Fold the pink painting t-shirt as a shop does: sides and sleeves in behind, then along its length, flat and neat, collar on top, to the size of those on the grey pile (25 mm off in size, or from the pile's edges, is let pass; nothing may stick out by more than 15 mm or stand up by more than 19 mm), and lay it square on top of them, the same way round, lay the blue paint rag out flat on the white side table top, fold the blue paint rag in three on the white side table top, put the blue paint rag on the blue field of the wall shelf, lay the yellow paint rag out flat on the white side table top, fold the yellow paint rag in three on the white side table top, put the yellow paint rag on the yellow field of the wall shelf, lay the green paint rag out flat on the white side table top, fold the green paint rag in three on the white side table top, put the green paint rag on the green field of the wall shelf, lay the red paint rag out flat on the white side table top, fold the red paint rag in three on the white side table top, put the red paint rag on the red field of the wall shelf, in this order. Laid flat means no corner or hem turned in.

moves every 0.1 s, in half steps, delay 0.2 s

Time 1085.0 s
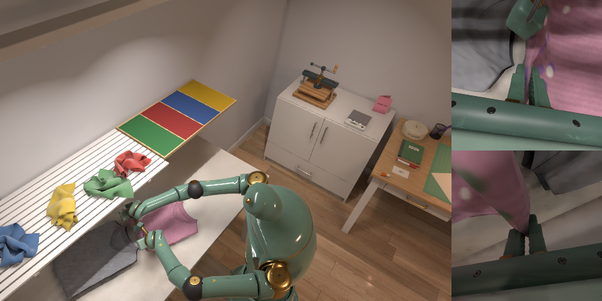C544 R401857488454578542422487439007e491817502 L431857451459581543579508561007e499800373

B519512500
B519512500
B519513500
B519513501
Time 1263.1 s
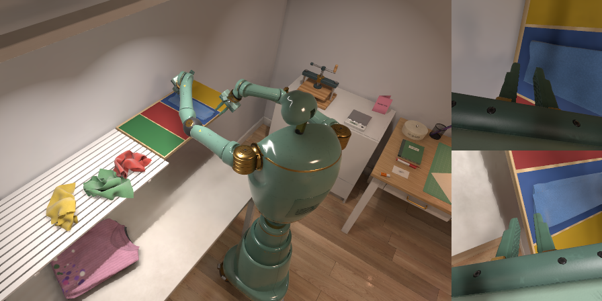C544 R514769598445583511431448550022e614742597 L455768642471574560563562454003e489745543

L507534534
L505538511
L498532501
L499522498501500502500
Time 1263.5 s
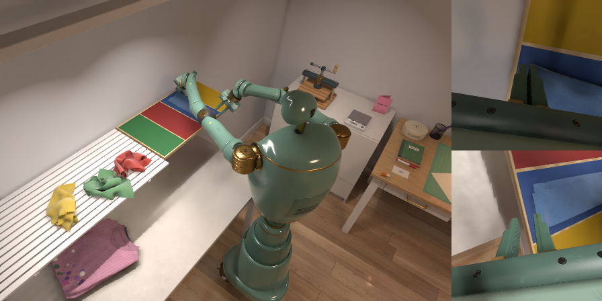C544 R514769599445583511431448550022e614742597 L456775651468574560562564455003e501742552

L502514499
L502502499
L502480499
L501452497
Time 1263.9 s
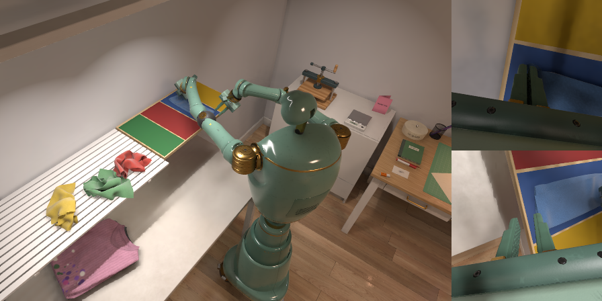C544 R514769599445583511431448550022e614742597 L456780651467573560562565455003e500745551

L516454488
L532478475e447520460
L539496468
L537506472
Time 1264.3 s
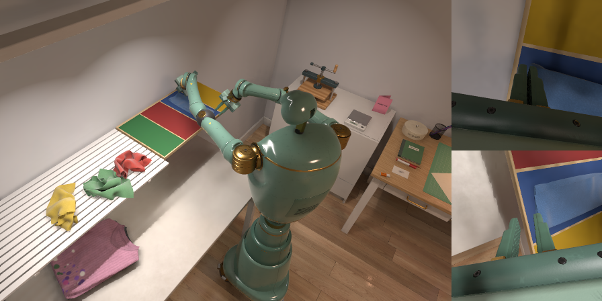C544 R514769599445583511431448550022e614742597 L457773651467573560562565455003e498744550

L524524485
L510536496
L502534499
L499522498
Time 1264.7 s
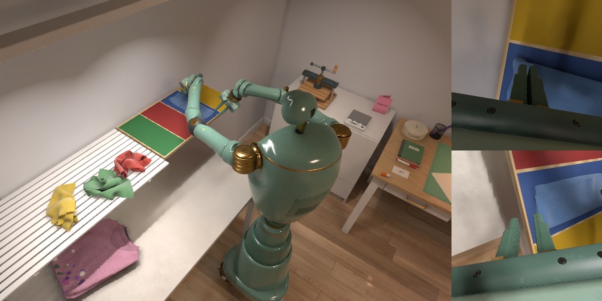C544 R514769599445583511431448550022e614742597 L464775645467573560561565455003e489749542

L499510498
L500494500
L503466501
L502440492500500500519
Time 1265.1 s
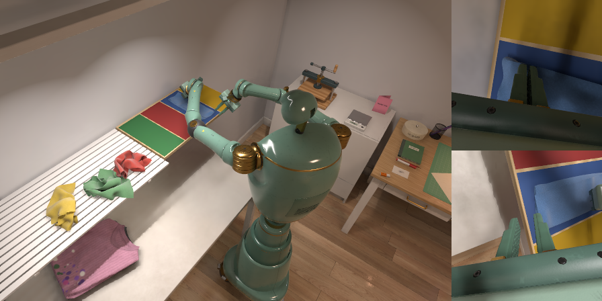C544 R514769599445583511431448550022e614742597 L464780645467573560562565455003e489752542

L498428466
L496438453
L496462467
hold
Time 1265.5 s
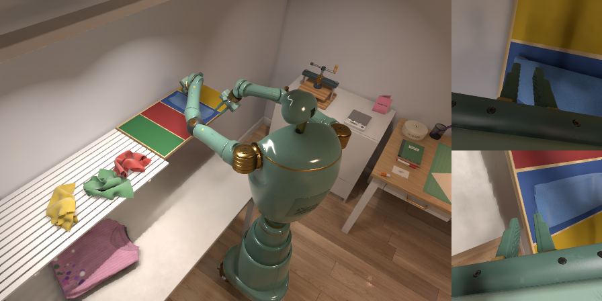C544 R514769599445583511431448550022e614742597 L464769643467573560562565455022e487748540

L503500501
hold
hold
hold
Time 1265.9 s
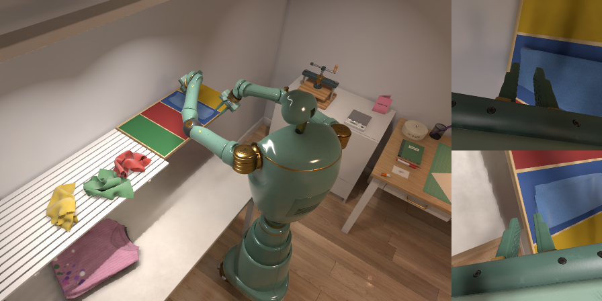C544 R514769599445583511431448550022e614742597 L464765639467573560562565455022e484747537

hold
hold
hold
hold
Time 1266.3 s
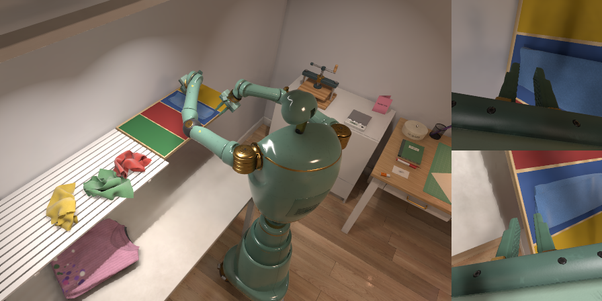C544 R514769599445583511431448550022e614742597 L463765639467573560562565455022e484747537

R499494498 L502494499
R499482498e498484497 L502482499e503488501
R502466499e499470494 L502466499e508478502
R502452496e500462493 L502454496e511470503
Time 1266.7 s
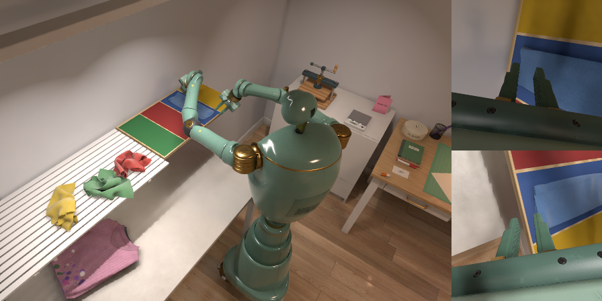C544 R514767599445583511431448550022e614740597 L463763639467573560562565455022e485746537

R502448496e497458492 L502448496e512466504
R501458497e499464494 L501458497e511468503
R500462500e499466494 L500464500e508468502
R500466500e500468496 L501466502e508470502
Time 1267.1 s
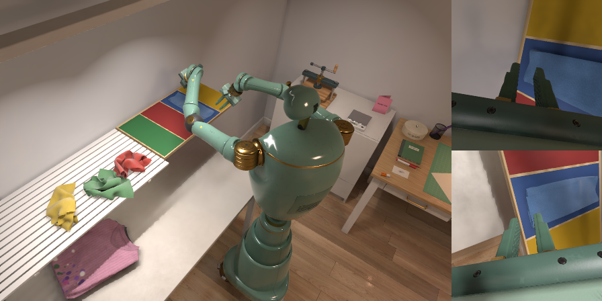C544 R514757598445583511431448550022e613732595 L464753638467573560562565455022e487739538

R500468500e500470496 L502466499e508472502
R502464499e500468496 L502464499e508468502
R502462499e500466496 L502464499e508466502
R500464500e500464496 L502464499e508466502
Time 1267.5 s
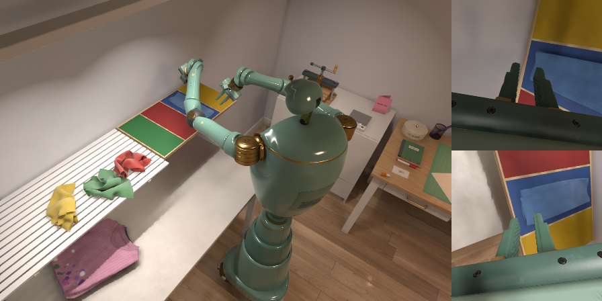C544 R514750599445583511431448550022e613727594 L464747638467573560562565455022e488734539

R500458500e500460496 L500458500e509464504
R502460499e500464496 L500460500e509466504
R502470499e501472497 L502470499e508472502
R500482500e501482497 L502482499e508484502
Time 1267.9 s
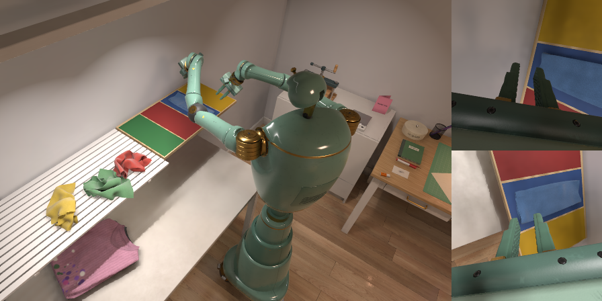C544 R514742599445583511431448550022e613718593 L464738639467573560562565455022e490726539

hold
hold
hold
hold
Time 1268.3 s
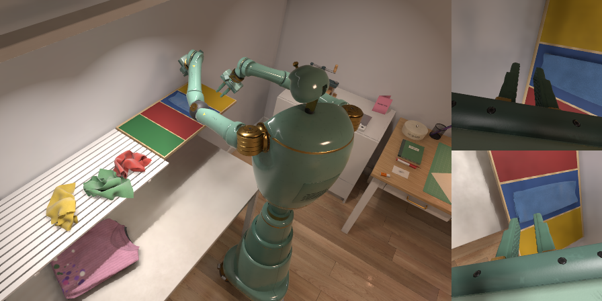C544 R514739599445583511431448550022e613714593 L464736639467573560562564455022e492723540

hold
B500501500
B498503501
B496507502
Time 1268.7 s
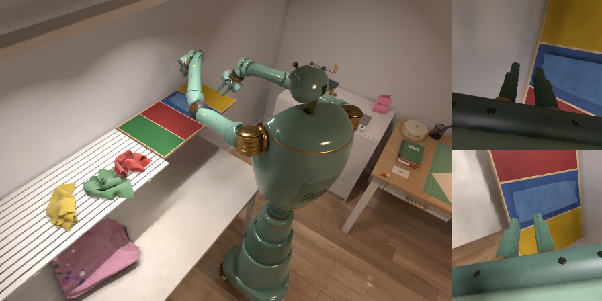C544 R514739599445583511431448550022e613714593 L464735639467573560562565455022e492723540

B495511504
B493514505
B491517506
B489521508
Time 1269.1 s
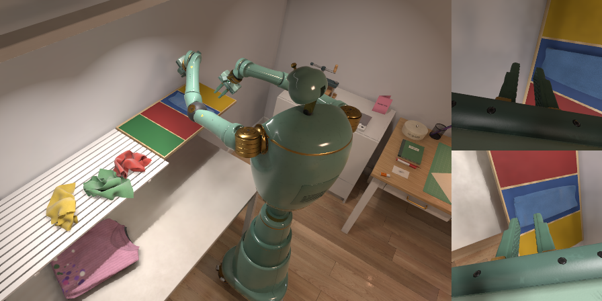C544 R510739595445583511431448549022e610714590 L460735635466573559562565456022e489722537

B488524509
B487527510
B485530511
B483532512
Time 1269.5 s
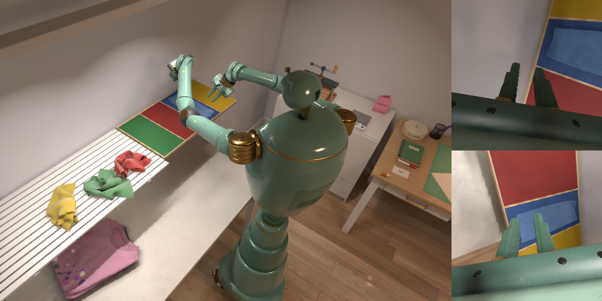C544 R500739583445583509429448547022e599714581 L448735621465573558563565457022e479722523

B482534512
B482536513
B481538514
B480539514
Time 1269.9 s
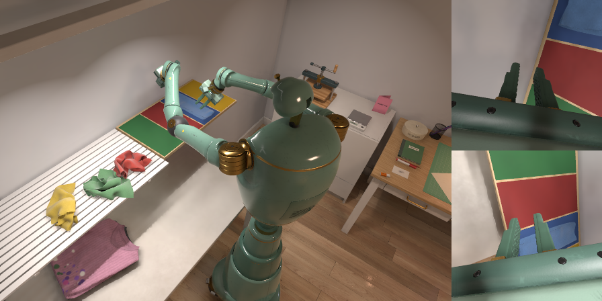C544 R486739566445583507427448544022e585714568 L432735602463573557565565460022e468722506

B479540515
B479541515
B479541515
B479541515
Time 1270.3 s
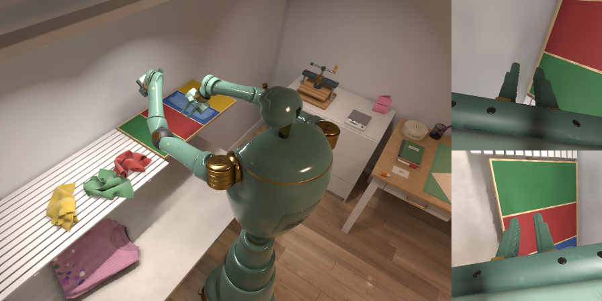C544 R470739546444583505425448541022e569714552 L415735579460573555567565463022e455722485

B479541515
B480539515
B481538514
B481538514
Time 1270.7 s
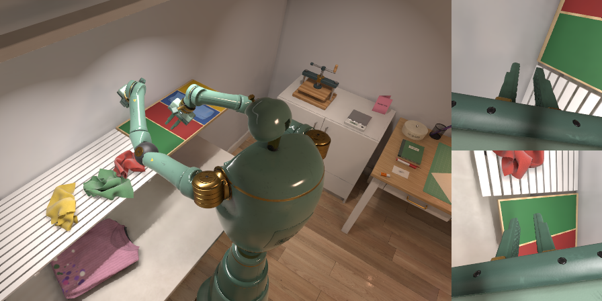C544 R456739527444583502424448538022e557714539 L400735558458573554568565465022e445722468

B481536513
B482534512
B484531512
B485529511
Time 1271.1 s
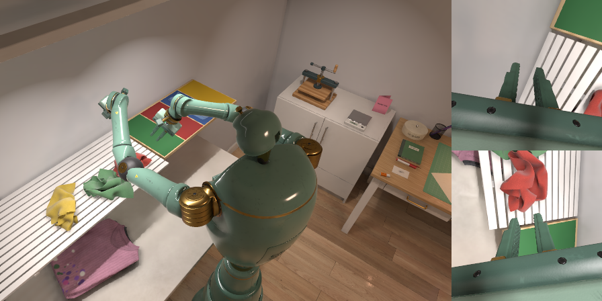C544 R443739507444583500422448535022e544714523 L386735536456573552569565468022e435722447

B487526510
B488523509
B490520507
L503498501 B492517506
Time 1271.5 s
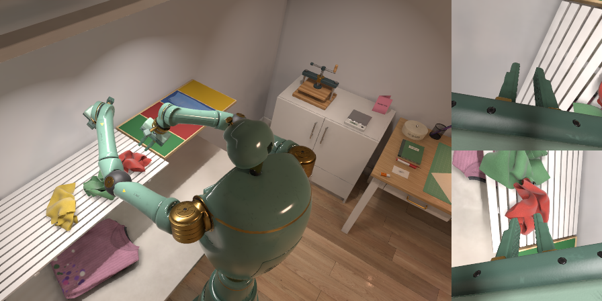C544 R434739492444583498421448532022e533714510 L376735519454573551570565471022e427722431

B494513505
B495510503
B497506502
hold
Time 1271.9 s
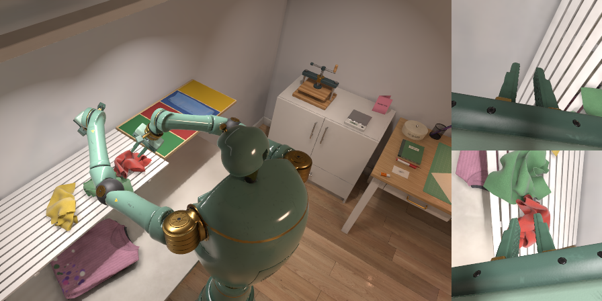C544 R429739483444583497421448531022e528714503 L371735509453573550571565472022e423722421

hold
hold
R510502505496502500504 L499502494501494497504
R522508510490506504503 L498508485503488493500
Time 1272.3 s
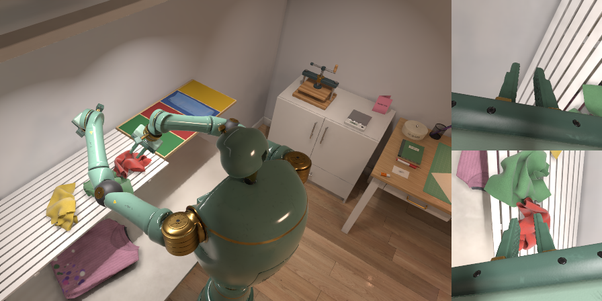C544 R429739482444583497421448531022e526714501 L370735508453573550571565472022e422722419

R537514517484512505500 L495514477505480490500
R549518526480514505500 L495518473509474488504
R553518528477514505500 L495520470509472485500
R552520527477516505504 L492522468508472483503
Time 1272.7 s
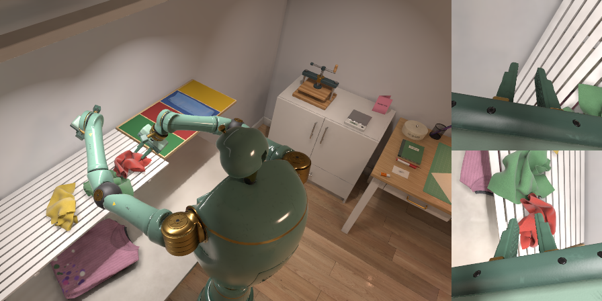C544 R435741485442581494424449540025e532718506 L369738504452574546577561483030e422724418

R551520525477516505500 L491522466508470483500
R548520524477514505506 L492518468508472486503
R549520529477514505500 L493518469508472486500
R551518532476516508508 L494520468509472485503
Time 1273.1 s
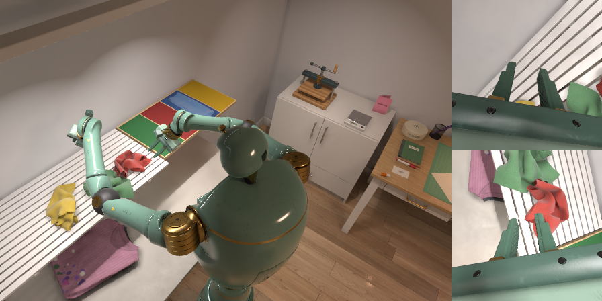C544 R446745491437577488432454557025e545726515 L367743498451577541586551505036e420728414

R552518531476516508500 L493522466508470483500
R551518529477514505500 L493520466508470483504
R550518528477514505500 L496520467508472486500
R552518527478516507504 L493520466508472486503
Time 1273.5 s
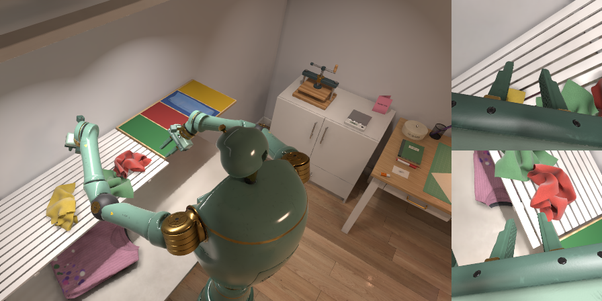C544 R458750499431570482443463574033e563736520 L366748490453581535587538530043e420732411

R552518527478516507500 L494520468507472484500
R550518528477514505500 L495518470508472483503
R551518529477514505500 L494520468509470485500
R550516528478514507504 L494522468508470486503
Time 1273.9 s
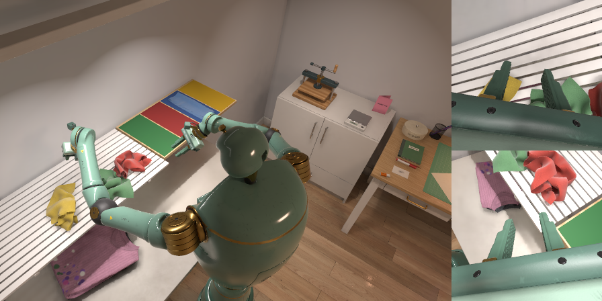C544 R468754504426564480453473584037e575740521 L365752484455584530583528548049e419734408

R550516528478514507500 L494522468508472486500
R550518530478516507500 L494520468509472485504
R550518530477516505500 L496520467508472483500
R547516530477514505503 L498520471507472484500
